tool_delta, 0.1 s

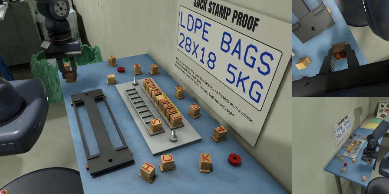R -264 388 672, 0 100 0, -99 0 -16, 25. Camera 460, 0 59 81, 100 1 0

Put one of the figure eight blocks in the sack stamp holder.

R518481485501502498489
